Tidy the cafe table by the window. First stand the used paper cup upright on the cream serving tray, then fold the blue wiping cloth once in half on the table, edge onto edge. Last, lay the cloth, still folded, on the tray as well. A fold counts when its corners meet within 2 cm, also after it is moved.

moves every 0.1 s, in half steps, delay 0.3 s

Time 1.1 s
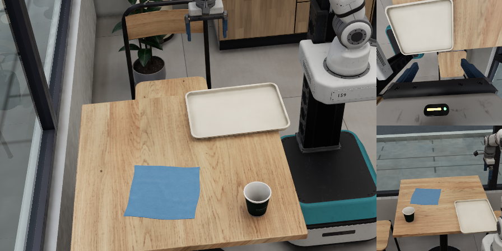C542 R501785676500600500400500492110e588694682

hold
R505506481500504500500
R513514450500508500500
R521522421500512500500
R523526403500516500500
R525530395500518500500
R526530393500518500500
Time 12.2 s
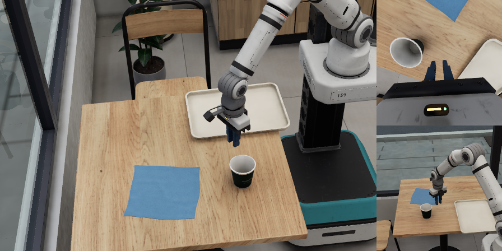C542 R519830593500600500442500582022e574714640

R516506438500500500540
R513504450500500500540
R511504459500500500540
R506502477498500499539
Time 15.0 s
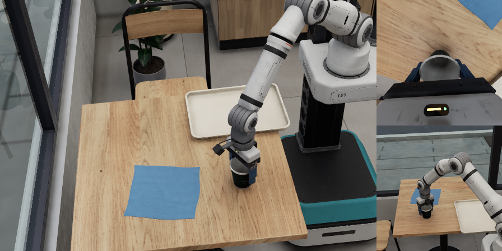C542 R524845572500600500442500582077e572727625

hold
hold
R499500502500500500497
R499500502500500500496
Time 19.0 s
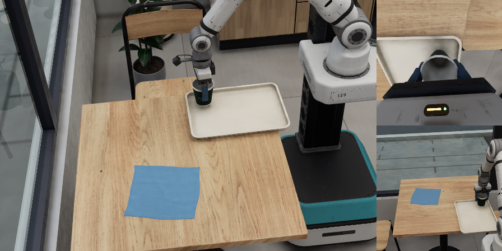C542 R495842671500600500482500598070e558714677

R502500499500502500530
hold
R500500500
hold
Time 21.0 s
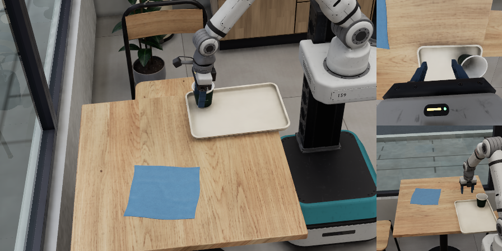C542 R492827642486599498483500599058e567708666

R488524404498500514500
R488526404498500514500
R486526403496500514500
R487530406496498514500
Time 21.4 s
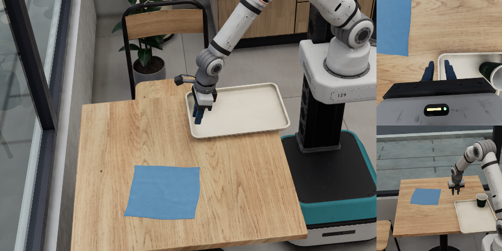C542 R489832621476597496483500599024e565713656

R489532408496498514500
R489538416496500514500
R490544429497500512500
R493542448498500508500
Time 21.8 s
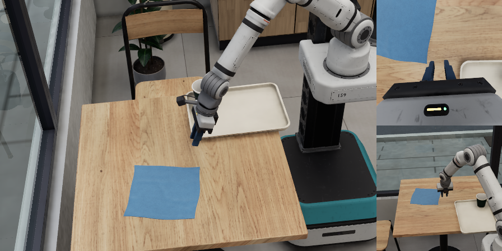C542 R486838601467594495483500598024e564720644

R495536464
R498520483499500502500
R500508494
hold
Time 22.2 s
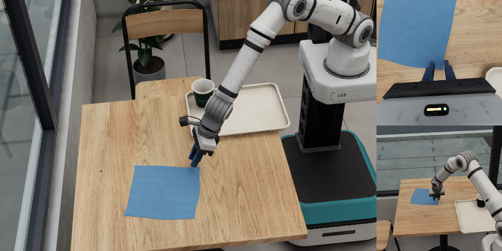C542 R484847587460592493483500599024e562729634

hold
R500516500
R502530499
R501534498
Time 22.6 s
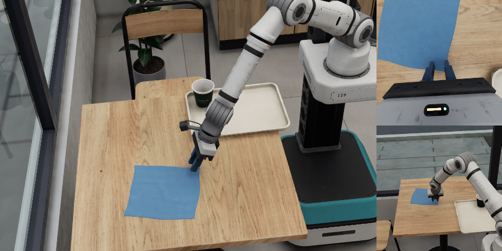C542 R484849586460591493483500599024e561732632

R501526498
R500514500
hold
hold
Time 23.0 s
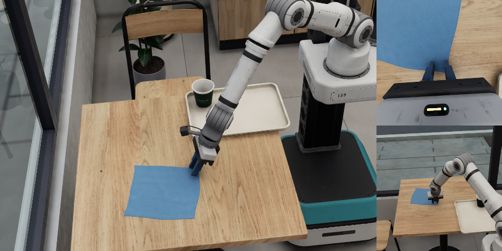C542 R484854585460591493483500599024e560734631

R501510502501500498494
R501508502501502498490
R501508502500502500490
R500508500500500500497
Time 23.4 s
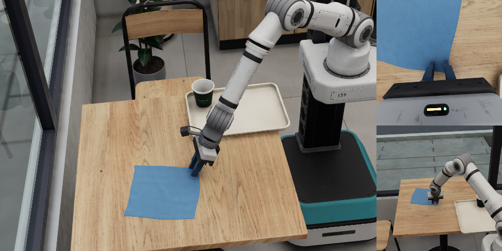C542 R484854585459591493483500598024e559735631

hold
hold
R500508500501500498496
hold
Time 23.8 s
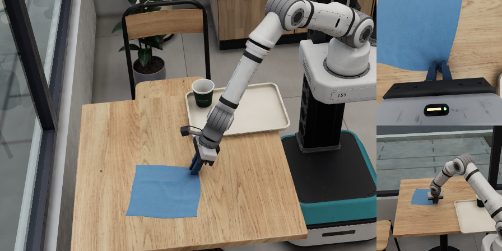C542 R484854585459591493483500599012e560735631

R500508500500500500497
hold
R501508502
R501508502501500498500
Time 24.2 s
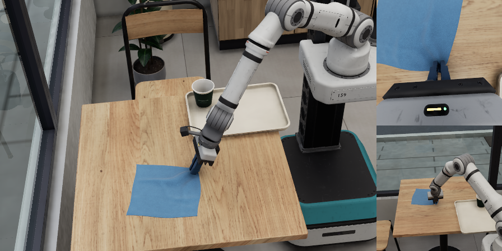C542 R484854585460591493483500599004e559735631

hold
hold
hold
hold
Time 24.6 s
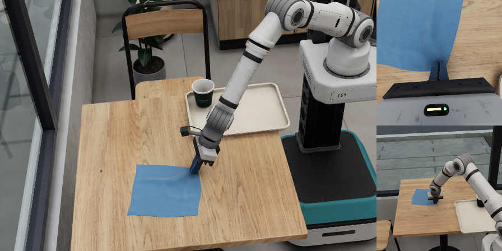C542 R484854585459591493483500599002e560735631

hold
hold
hold
hold
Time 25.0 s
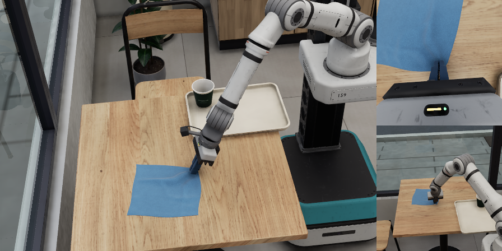C542 R484854585459591493483500599002e559735631

hold
hold
hold
hold
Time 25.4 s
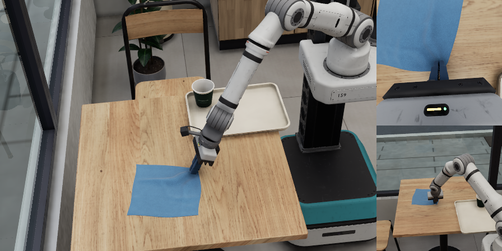C542 R484854585459591493483500599002e559735631

hold
hold
hold
hold
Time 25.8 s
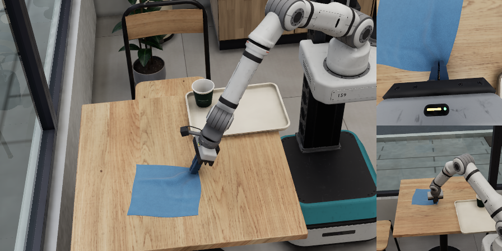C542 R484854585459591493483500599002e559735631

hold
hold
hold
hold
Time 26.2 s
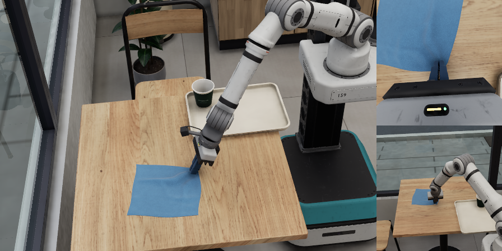C542 R484854585459591493483500599002e559735631

hold
hold
hold
hold
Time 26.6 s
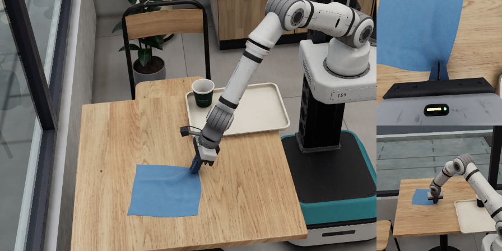C542 R484854585459591493483500599002e559735631

hold
hold
hold
hold
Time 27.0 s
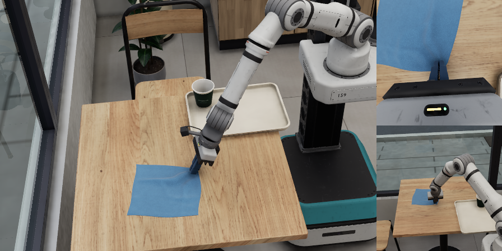C542 R484854585459591493483500599002e559735631

hold
hold
hold
hold
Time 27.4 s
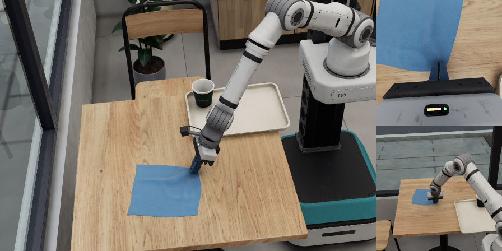C542 R484854585459591493483500599002e559735631

hold
hold
hold
hold
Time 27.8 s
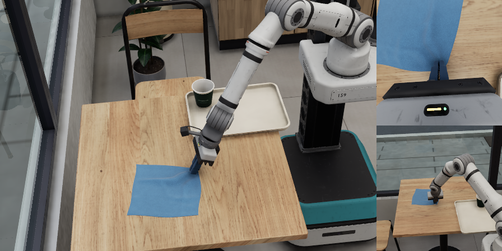C542 R484854585459591493483500599002e559735631

hold
hold
hold
hold
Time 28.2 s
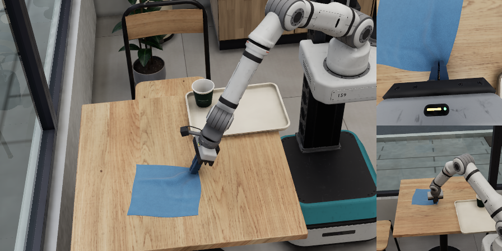C542 R484854585459591493483500599002e559735631

hold
hold
hold
hold
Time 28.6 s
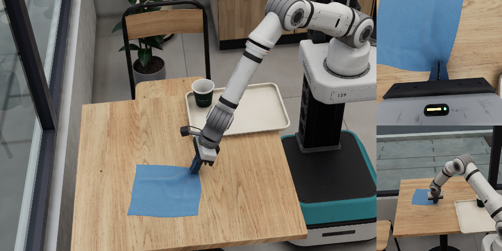C542 R484854585459591493483500599002e559735631

hold
hold
hold
hold
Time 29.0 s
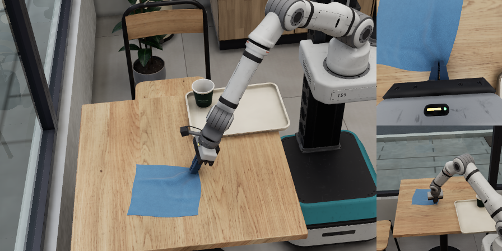C542 R484854585459591493483500599002e559735631

hold
hold
R494494498509488498500
R486480496518476501500
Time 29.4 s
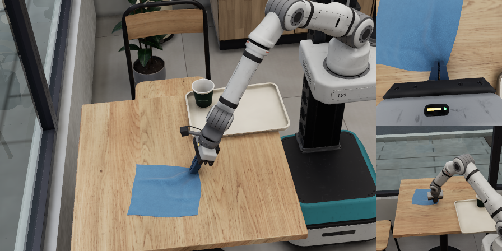C542 R484854585459591493483500599002e559735631

R479470492519470505500
R478468490518470509500
R476470490518470509500
R477472486520468509500
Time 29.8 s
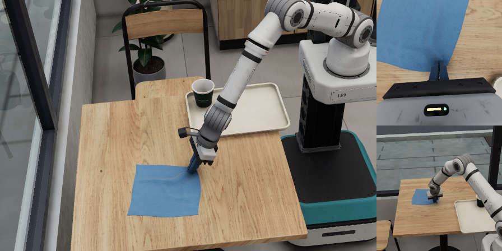C542 R482851585460591496472492596002e560735630

R479472486521468508500
R477474484521470506500
R478476482521470506500
R478476480523470506500
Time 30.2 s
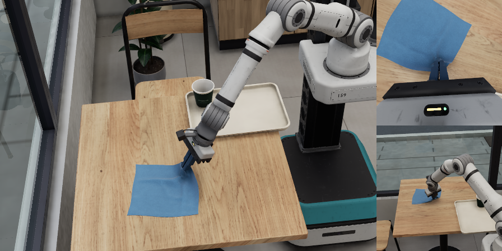C542 R478845582454589498452477585002e560735630

R478474480523470506500
R477476477521470506500
R477480475522470504500
R479482476524472504500
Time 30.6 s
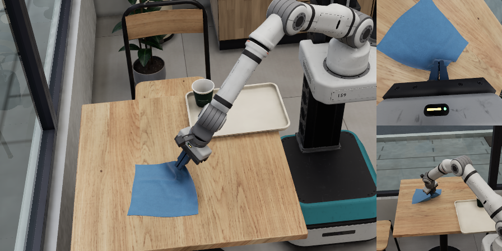C542 R473840578451587502437462568002e560737628

R480484474524472504500
R482486473524470504500
R483488469524470504500
R483490469524472504500
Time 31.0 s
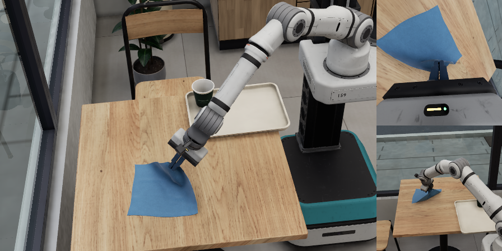C542 R469836573447585506426451546002e560741625

R485492469524472502500
R488496468526472503500
R489498464526472503500
R491500463524472502500
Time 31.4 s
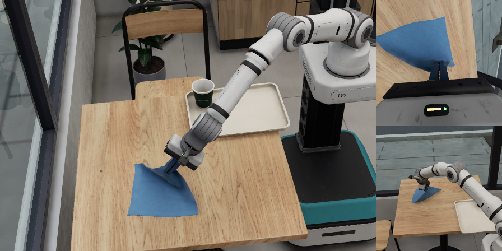C542 R465833567444582509420443520002e560747621

R491502464525472500500
R493504463526472503500
R496510460525472509500
R501512457521472514500
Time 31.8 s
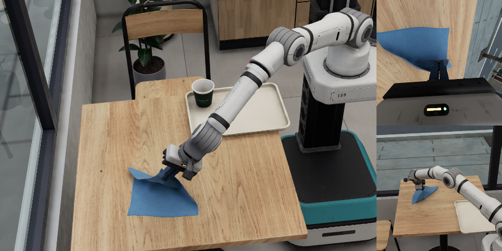C542 R463833559441580512419441493002e559756616

R505514458519472515500
R507516458521474514500
R511520466524474510500
R516522471527476507500
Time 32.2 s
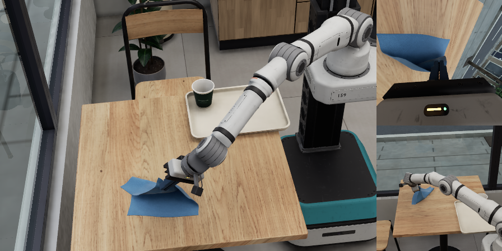C542 R463835551433573513427440467002e561767611

R522520481528478503500
R524522488532480498500
R526518494533480494500
R529520501531480494500
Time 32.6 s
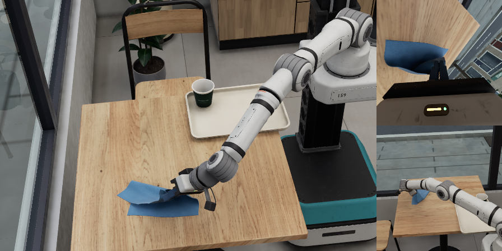C542 R465839544426566513439444444002e564774607

R530520506531482494500
R527518507531484492500
R517514505520490493500
R508504502507496498500
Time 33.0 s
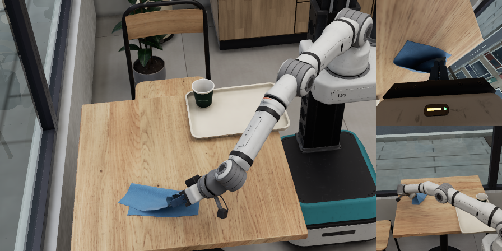C542 R471843543426566517448461424002e567777604

hold
hold
hold
R499500502
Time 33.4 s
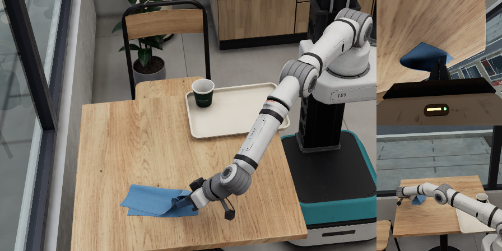C542 R474845544427566521451472417002e568777603

hold
R503502503504498499500
R512510503516492496500
R519516505522486493500
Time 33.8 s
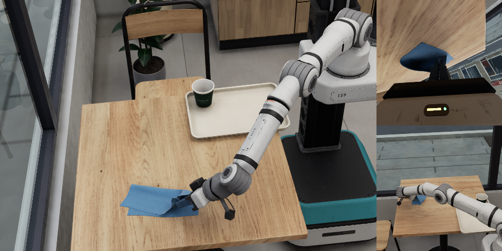C542 R474846544427566521451472417002e568777603

R523518506524484494500
R523514508524484494500
R523516508527484493500
R517514506522488493500
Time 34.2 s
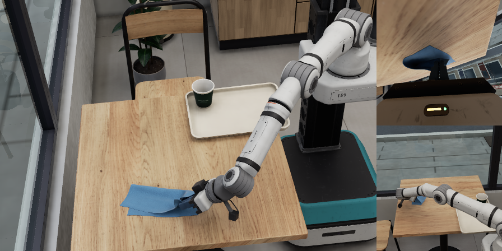C542 R477848545428565523456483412002e569777603

R509508504511494497500
R502502501
hold
hold
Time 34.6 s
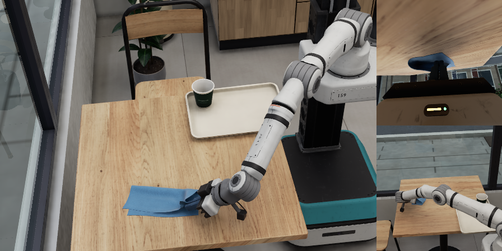C542 R481851546428564527465500406002e571777601

hold
R507496504
R514496508
R518494509
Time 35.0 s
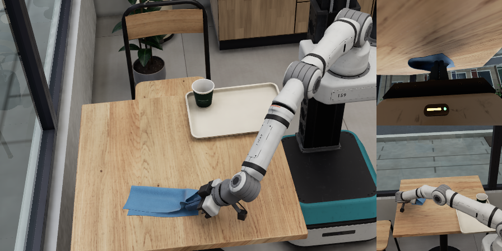C542 R481851546428564527465500406002e571777601

R518496509
R513498507
hold
hold
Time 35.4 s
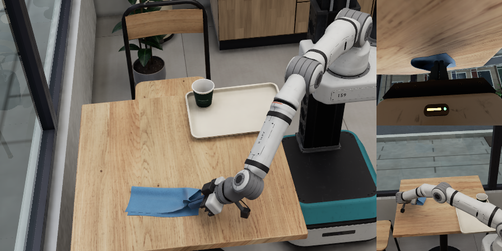C542 R484850548428564527465500406002e572772602

hold
hold
R500500500500500500530
hold
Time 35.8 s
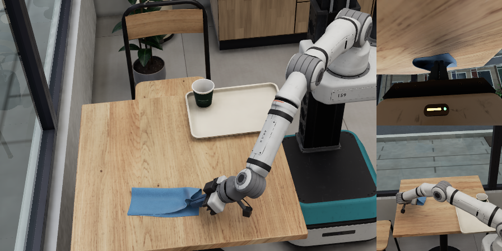C542 R485850548428564527465500406002e572770602

hold
hold
hold
hold
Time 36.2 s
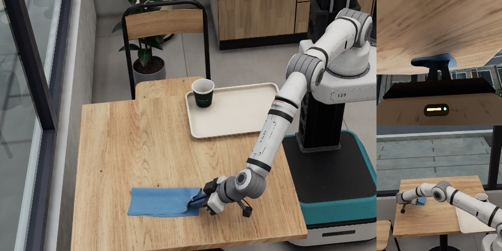C542 R485850548428564527465500406013e572770602

hold
hold
R502494499496502499512
R509484498493508496500
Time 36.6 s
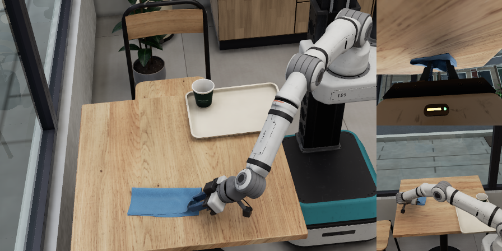C542 R485850548428564527465500406032e572770602

R513478497486516490500
R513480497479524486500
R506484500475526485500
R503488503475528485500
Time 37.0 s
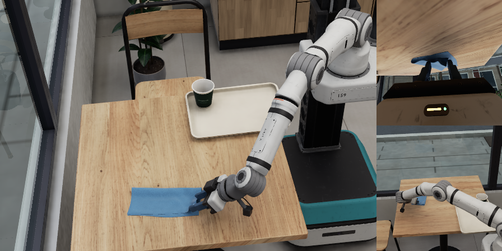C542 R486849548431567527462497408044e572769602

R501490504475528483500
R498492506475528483500
R494492507475526485500
R492494508475526485500
